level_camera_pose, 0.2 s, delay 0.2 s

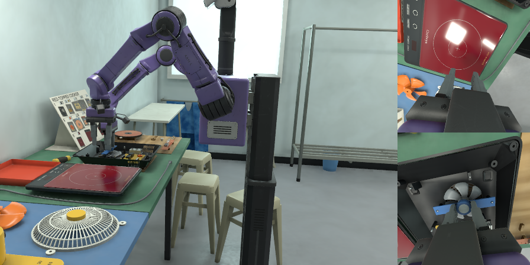R -401 451 1643, 0 100 0, 11 0 99, 34. L -338 331 1268, 0 100 0, 100 0 6, 40. Base. Camera 510, 1 22 98, 100 -4 0
R400613661500600500511500599034 L416583567500600500600500506040 B500500500

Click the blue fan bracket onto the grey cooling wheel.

R400615661499600500511500599024
